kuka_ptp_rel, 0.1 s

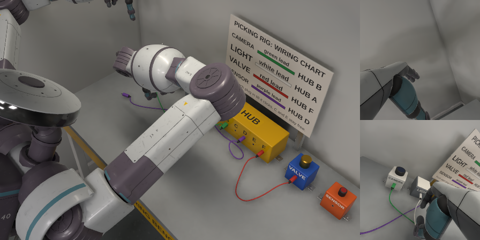R joints 147 8 -110 111 -106 84 -61, 648 146 114, 0 -2 -100, 96 -29 0, 12, tips 24 35 133, 26 81 135, 9 54 93. L joints 148 58 -104 90 69 -115 111, 757 516 276, 1 0 -100, 0 -100 0, 119, tips 22 14 152, 30 -130 154, 6 -130 154. Torso joints 358. Base. Camera -36 -740 1209, 44 50 -74, 75 -66 0

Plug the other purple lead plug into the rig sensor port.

R: PTP_REL {A1 -0.88, A2 -1.36, A3 0.53, A4 -0.95, A5 -1.84, A6 -3.19, A7 -5.00}
R: GRIP(12.0)
